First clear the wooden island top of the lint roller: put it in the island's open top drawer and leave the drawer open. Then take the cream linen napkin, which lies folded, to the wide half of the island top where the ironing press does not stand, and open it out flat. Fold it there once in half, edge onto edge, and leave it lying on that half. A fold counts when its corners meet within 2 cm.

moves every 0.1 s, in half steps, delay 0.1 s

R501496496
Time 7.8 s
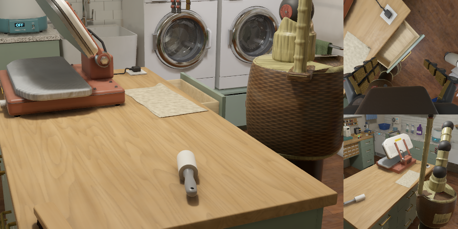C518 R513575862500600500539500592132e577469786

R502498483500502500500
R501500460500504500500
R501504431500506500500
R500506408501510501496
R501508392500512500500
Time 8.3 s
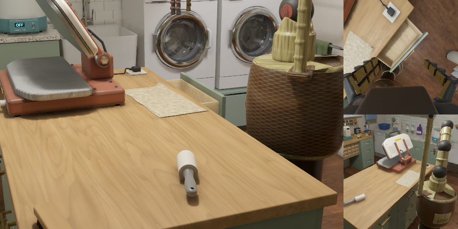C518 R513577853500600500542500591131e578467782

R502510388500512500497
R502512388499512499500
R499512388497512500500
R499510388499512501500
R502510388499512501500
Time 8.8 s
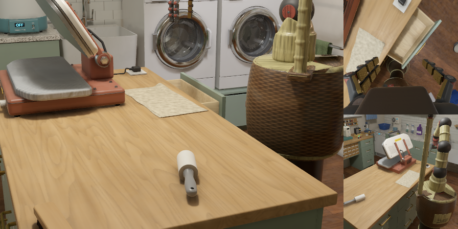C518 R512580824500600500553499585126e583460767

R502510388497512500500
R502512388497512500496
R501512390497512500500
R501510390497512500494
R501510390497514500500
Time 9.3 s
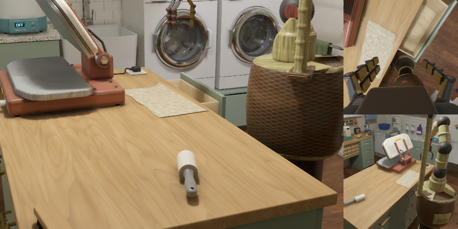C518 R512584795500600501562499579126e589456754

R502512391497514500500
R502512391497512500500
R502512391497512500497
R501510390497512503500
R501510390496512502500
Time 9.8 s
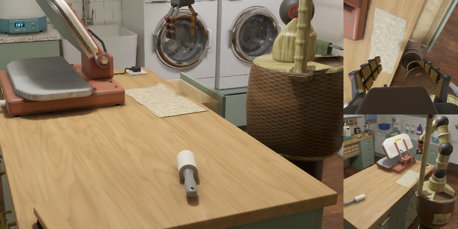C518 R512588766501600501571499570118e592455745

R502510391497512500500
R499510391497512500497
R499512391496512502500
R501512390496512502500
R502512391497512500500
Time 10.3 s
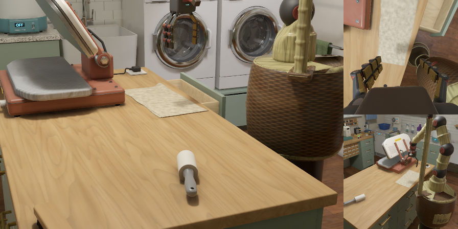C518 R511591738500600501578499562115e593455738

R502510391497512500500
R501510390497512500500
R501510390496512502496
R501512390496512502500
R501510390497512500494
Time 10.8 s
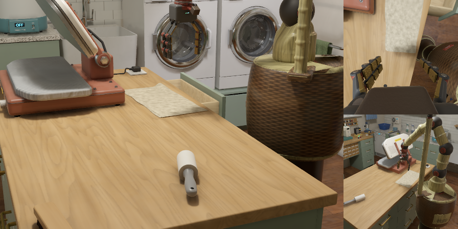C518 R511595709500600501585499553115e589456730

R501510390497512500500
R501510390497512500494
R501510390496512499500
R501510390497512500500
R501510390496514502500
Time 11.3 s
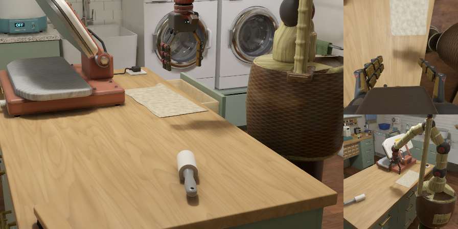C518 R511598680501600501590499543108e582460719

R501512390496514502497
R501510390497512500500
R501510390497512500500
R499510388497512500500
R499510388497512500497
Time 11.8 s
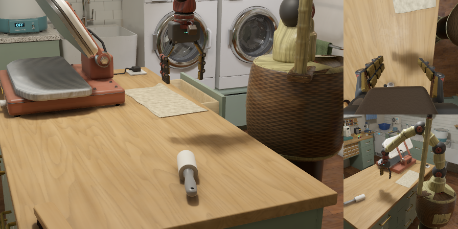C518 R510602652500600501595499532105e576466704

R501510390497512500500
R501512390497512500500
R501510390497512500500
R501510390497512500497
R501510390499512501500
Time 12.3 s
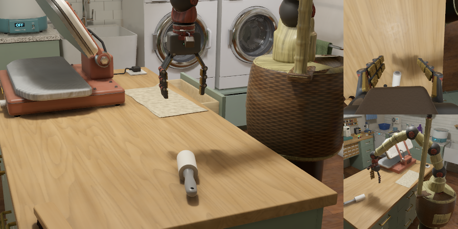C518 R510606623501600501598499521101e570476688

R501510390499514501500
R502510391497514500500
R501510392496512502497
R501514392496512502500
R501518392499514501493
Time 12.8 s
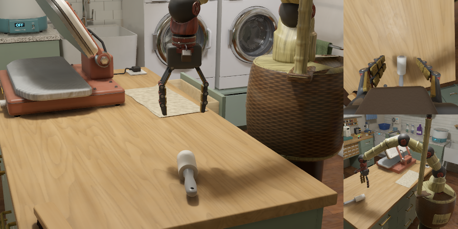C518 R509609594500600501600500510096e567489671

R502534407499512501500
R502554426497508500493
R502558456
R502548483
R503530500
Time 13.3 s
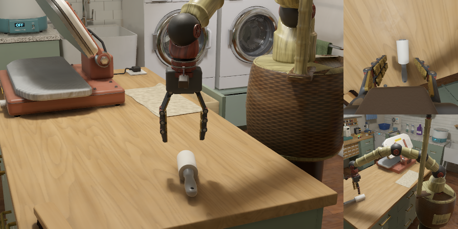C518 R509621574501600501600499502085e563508656

hold
R502498504499500501500
hold
hold
R503498500
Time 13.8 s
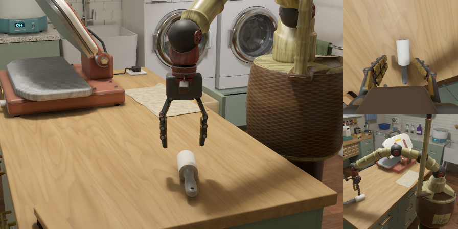C518 R509624575500600500600500502085e563510655

hold
R506494503
hold
hold
hold
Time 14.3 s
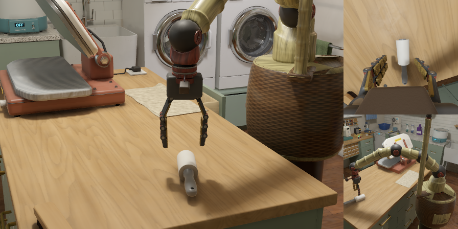C518 R509624575500600500600500502085e563510655

R504500501500500500495
R511520502500498500500
R520542505500496500490
R519558506
R513560504499498501486
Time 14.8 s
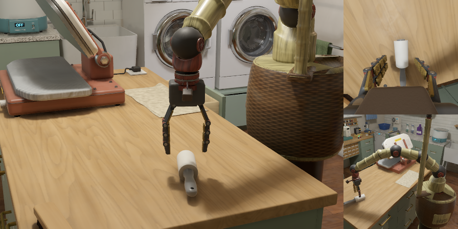C518 R512630575500600500600500504084e563512654

R507554504
R503540503
R501520501
hold
hold
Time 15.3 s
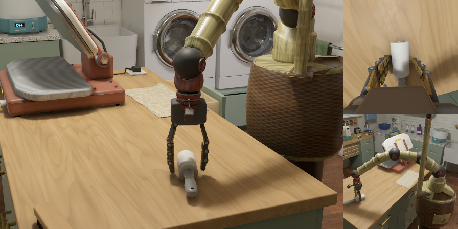C518 R512642575500600500600500504071e562518652

R504494504500500500469
hold
hold
R503496500
hold
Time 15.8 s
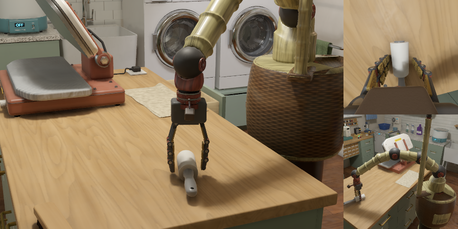C518 R512642575500600500600500504071e562518652

hold
hold
hold
hold
hold
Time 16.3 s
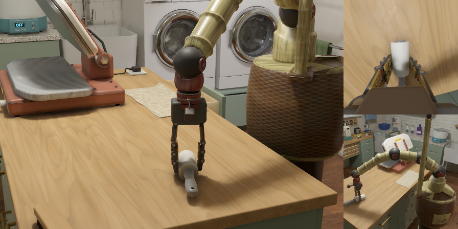C518 R512641575500600500600500504050e563518652

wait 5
R503496503
hold
R502494504
hold
hold
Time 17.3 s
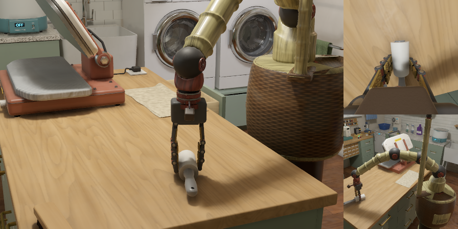C518 R512641576500600500600500504050e562518652

R504496501
R504492501
R504468501
R503438503
R503410511
R503400527
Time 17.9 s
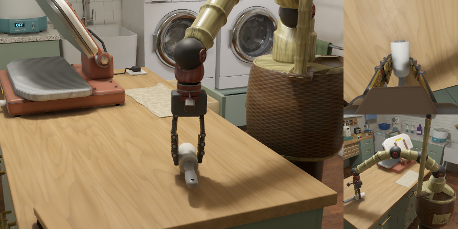C518 R512634576500600500600500504050e563514654

R501414558
R501442588501498499500
R502472608501496499500
R499486610501496501500
R502496613503496500500
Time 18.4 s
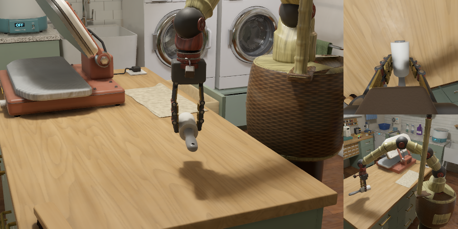C518 R512619595500600499600500506050e566494666

R502496613503496500500
R502496613503496500500
R501496615501496501500
R501496615500496500500
R502496613501496499500
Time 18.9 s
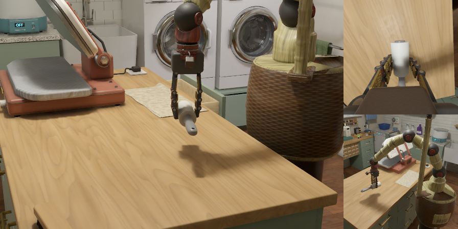C518 R512619624499600499600501510050e568482682

R501496612503496500500
R501496612503496500500
R502496613503496500500
R502496613503496500500
R501496615501496501500
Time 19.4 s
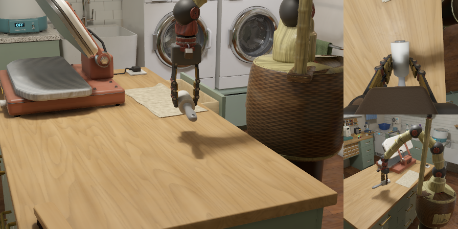C518 R512619653500600500599500513050e570474698

R501496615501496501500
R499494613503496500500
R501496612503496500500
R502496613503496500500
R502496613501496501500
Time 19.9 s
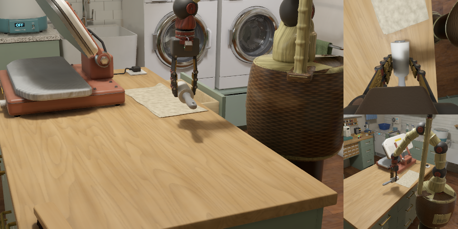C518 R512619683500600499599500517050e572468712

R501496615501496501500
R501496615503496500500
R499496613503496500500
R499496613503496500500
R499496613503496500500
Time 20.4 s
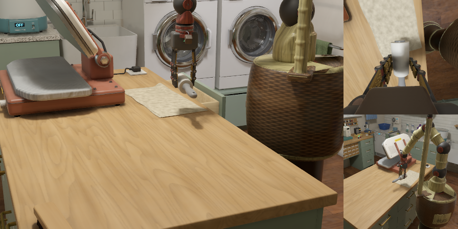C518 R512619712500600499598500521050e574465726

R501496615503496500500
R501496615503496500500
R499496616503496500500
R498496615503496500500
R499496613503496500500
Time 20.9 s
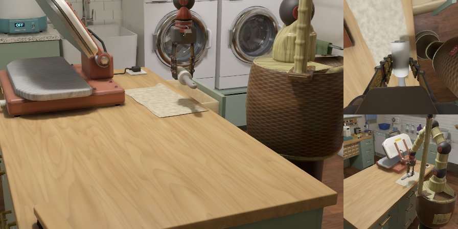C518 R512619741500600499597500524050e575465738

R499496613504496501500
R501496615504496501500
R499496616503496500500
R499494616503496500500
R499494616503496500500
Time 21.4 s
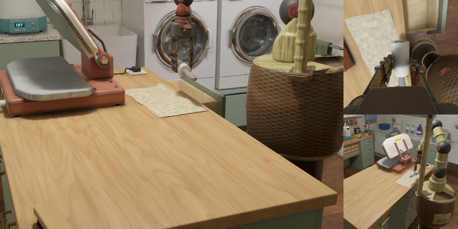C518 R512619770500600499596500528050e574466750

R501496615503496500500
R499496616503496500500
R499496616503496500500
R499496616503496500500
R498496615503496500500
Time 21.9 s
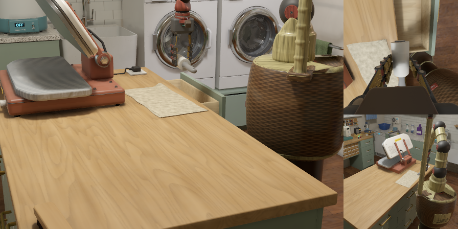C518 R512618799500600499595500531050e572469764

R498496615503496500500
R501496615503496500500
R499496616501496501500
R499496613501496501500
R499502613503496500500
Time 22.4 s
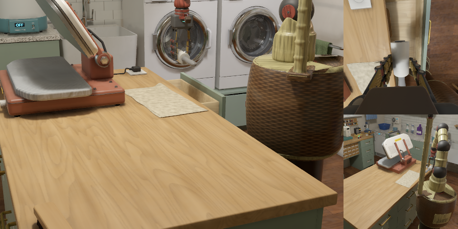C518 R512619829500600499594501535050e569475779

R499512608503496500500
R501540582
R500562554503498500500
R500564524
R497546506
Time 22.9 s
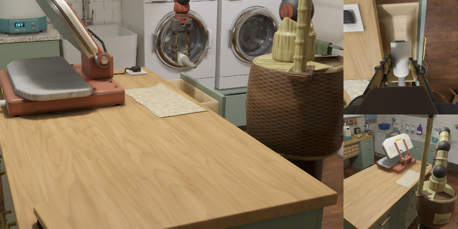C518 R512629851500600499593500537050e565486794

R500522494
hold
hold
hold
hold
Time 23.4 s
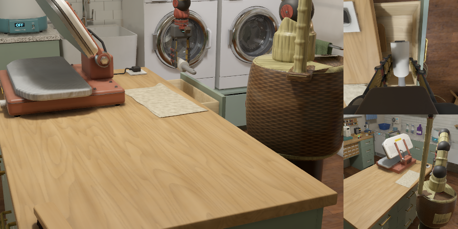C518 R512633851500600500593500537050e563489796

hold
R498496496
R498496493
R498496493
hold
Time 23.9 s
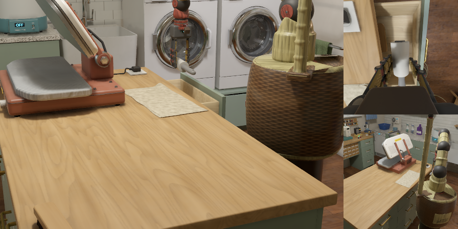C518 R511634850500600500593500537050e563490796

hold
R501500499
R501522499
R501550499
R503578500
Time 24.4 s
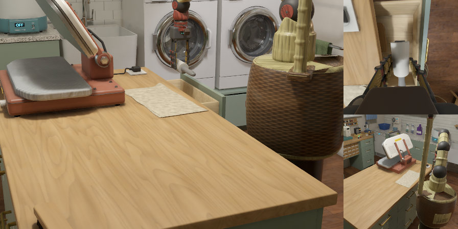C518 R511637850500600500593500537050e562491796

R503594500
R503600497
R503598497
R503596497
R503594497
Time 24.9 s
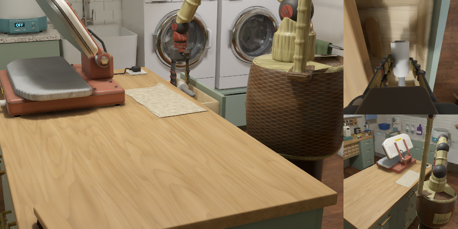C518 R512662851501600500593500537050e556507804

R500592497
R500586497
R501566496
R503544497
R501518499
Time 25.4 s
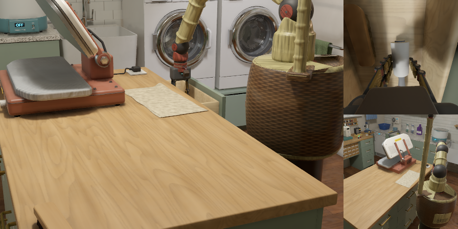C518 R512684851500600500593500537050e551525809

hold
hold
hold
R500498497
R500502497
R501504499
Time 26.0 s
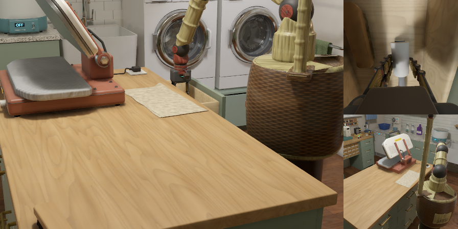C518 R512686851500600500593500537050e550527810

R501506499
R501506499
R501506499
R501496499
hold
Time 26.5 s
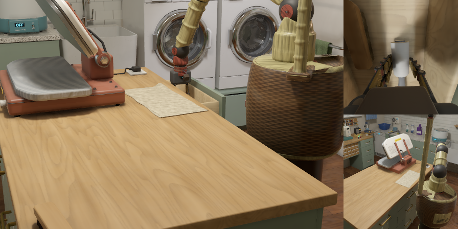C518 R512688851500600499593500537050e550529810

hold
R501496496
hold
hold
R501496499500500500518
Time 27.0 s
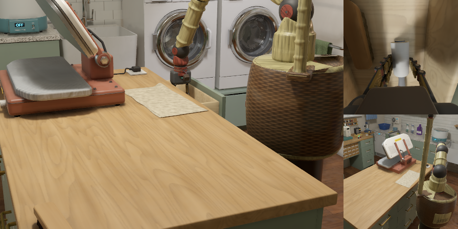C518 R512688851500600500593500537050e550529810

hold
hold
hold
hold
hold
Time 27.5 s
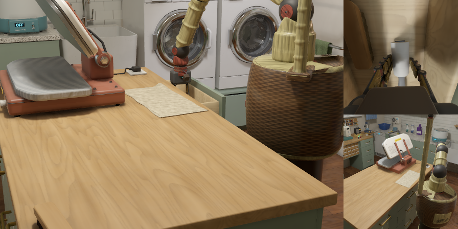C518 R512688851500600500593500537056e550529810

hold
hold
R500490497
R500468497
R501440499
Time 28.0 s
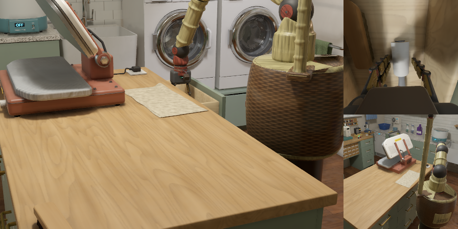C518 R512687851500600500593500537068e550529810

R501412499
R503396497500500500503
R503388497
R503388497499500499505
R501388499499500499500
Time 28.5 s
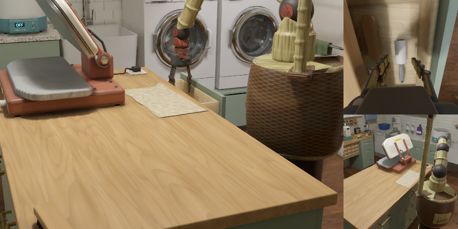C518 R512664851499600501593500537068e555511805

R500390497499500499506
R500394497
R503404497
R501426499
R503452497
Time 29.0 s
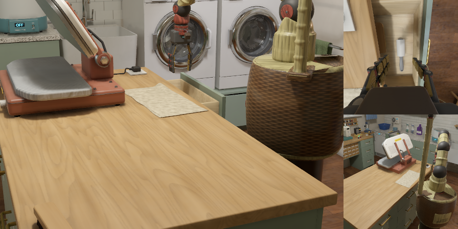C518 R512638851499600500593500537074e562493798

R500476497
hold
hold
hold
hold
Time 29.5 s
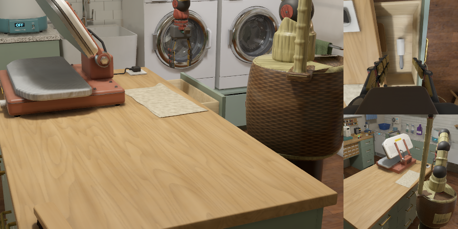C518 R512634851500600500593500537074e563490796

hold
R503494497
hold
R503496497
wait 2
R501492499
R503468497
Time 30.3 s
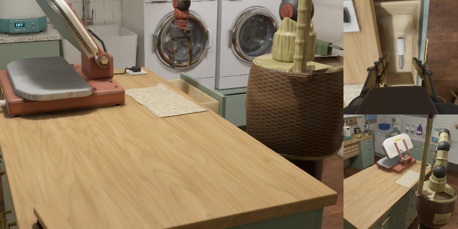C518 R512634851500600500593500537074e563490796

R501444493
R496436472500492500500
R492448447500484500503
R487468428500474500500
R485484421500466500504
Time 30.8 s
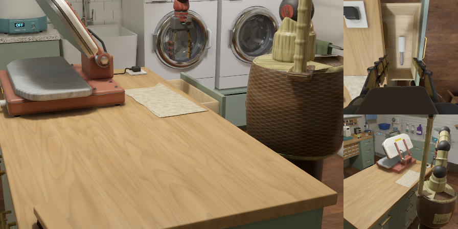C518 R511623846500600500591500542074e566482790

R484494414499462499500
R482496410500460500500
R482496407500460500500
R483496406500462500503
R483496406499462501500
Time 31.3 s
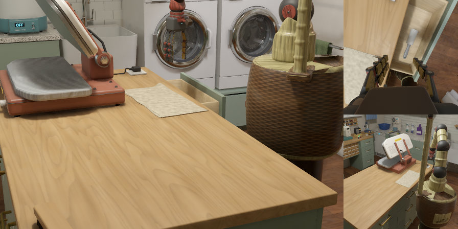C518 R506621824500600501572499570078e566477778

R485498407497462500500
R483498409499462499500
R482498410499462499503
R482496407499462501500
R485496407499462501500
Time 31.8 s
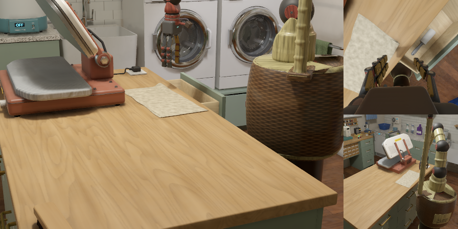C518 R501621800500600501544499590084e564474766

R485496407497462500500
R483498409497462500503
R482498410497462500500
R483498412499462501500
R485498416499462501500
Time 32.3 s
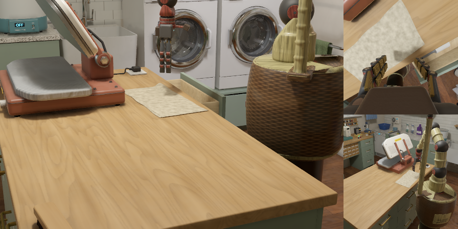C518 R496621776500600501511499599087e562472755

R487502420499462501503
R487510428497462500500
R489524438497462500500
R493548458497464500500
R497566473500466500500
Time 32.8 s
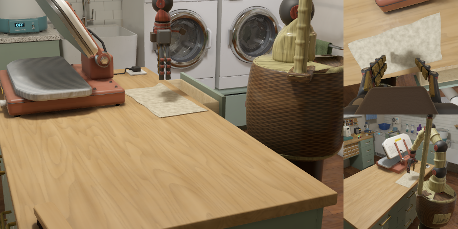C518 R492624756500600501476499597090e558474746

R500562489499474501500
R500544497499482501500
R504520504
R506504503
hold
